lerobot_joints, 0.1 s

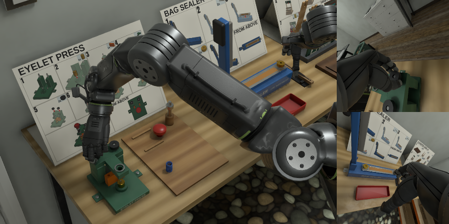R joints 118 6 -101 102 79 -81 98, 466 89 279, 0 0 -100, 100 0 0, 81, tips 13 -10 103, 18 89 104, 3 89 105, -11 90 102, -24 88 86. L joints -45 131 -21 77 131 -72 147, 309 622 110, 0 0 -100, 97 -23 0, 19, tips 14 -23 105, 20 -54 106, 5 -55 106, -8 -34 53, -18 -33 48. Torso joints 705. Base. Camera -425 475 939, 73 -5 -68, -5 -100 1
{"right_j1.pos": 118.0, "right_j2.pos": 6.0, "right_j3.pos": -100.5, "right_j4.pos": 102.4, "right_j5.pos": 78.6, "right_j6.pos": -80.9, "right_j7.pos": 98.2, "right_grip.pos": 100, "right_thumb_x.pos": 12.5, "right_thumb_y.pos": -10.3, "right_thumb_z.pos": 103.3, "right_index_x.pos": 17.8, "right_index_y.pos": 89.0, "right_index_z.pos": 104.3, "right_middle_x.pos": 3.3, "right_middle_y.pos": 89.5, "right_middle_z.pos": 105.3, "right_ring_x.pos": -10.6, "right_ring_y.pos": 89.9, "right_ring_z.pos": 102.2, "right_little_x.pos": -23.7, "right_little_y.pos": 87.8, "right_little_z.pos": 85.8, "left_j1.pos": -44.9, "left_j2.pos": 130.8, "left_j3.pos": -21.2, "left_j4.pos": 77.2, "left_j5.pos": 130.6, "left_j6.pos": -71.8, "left_j7.pos": 147.0, "left_grip.pos": 24, "left_thumb_x.pos": 13.5, "left_thumb_y.pos": -22.5, "left_thumb_z.pos": 104.5, "left_index_x.pos": 20.3, "left_index_y.pos": -53.6, "left_index_z.pos": 105.6, "left_middle_x.pos": 5.4, "left_middle_y.pos": -55.2, "left_middle_z.pos": 106.0, "left_ring_x.pos": -8.0, "left_ring_y.pos": -33.6, "left_ring_z.pos": 53.1, "left_little_x.pos": -17.8, "left_little_y.pos": -32.8, "left_little_z.pos": 48.2, "t1.pos": 705.2, "forward.pos": 0.0, "left.pos": 0.0, "turn_left.pos": 0.0}

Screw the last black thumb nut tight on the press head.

{"right_j1.pos": 118.0, "right_j2.pos": 6.0, "right_j3.pos": -100.5, "right_j4.pos": 102.3, "right_j5.pos": 78.6, "right_j6.pos": -80.9, "right_j7.pos": 98.2, "right_grip.pos": 100, "right_thumb_x.pos": 12.5, "right_thumb_y.pos": -10.3, "right_thumb_z.pos": 103.3, "right_index_x.pos": 17.8, "right_index_y.pos": 89.0, "right_index_z.pos": 104.3, "right_middle_x.pos": 3.3, "right_middle_y.pos": 89.5, "right_middle_z.pos": 105.3, "right_ring_x.pos": -10.6, "right_ring_y.pos": 89.9, "right_ring_z.pos": 102.2, "right_little_x.pos": -23.7, "right_little_y.pos": 87.8, "right_little_z.pos": 85.8, "left_j1.pos": -41.5, "left_j2.pos": 132.6, "left_j3.pos": -23.8, "left_j4.pos": 84.3, "left_j5.pos": 122.7, "left_j6.pos": -64.7, "left_j7.pos": 143.4, "left_grip.pos": 5, "left_thumb_x.pos": 14.0, "left_thumb_y.pos": -37.7, "left_thumb_z.pos": 99.9, "left_index_x.pos": 19.0, "left_index_y.pos": -44.8, "left_index_z.pos": 102.7, "left_middle_x.pos": 4.4, "left_middle_y.pos": -44.2, "left_middle_z.pos": 102.0, "left_ring_x.pos": -8.0, "left_ring_y.pos": -33.6, "left_ring_z.pos": 51.8, "left_little_x.pos": -16.9, "left_little_y.pos": -32.8, "left_little_z.pos": 46.6, "t1.pos": 705.2, "forward.pos": 0.1, "left.pos": 0.0, "turn_left.pos": 0.0}
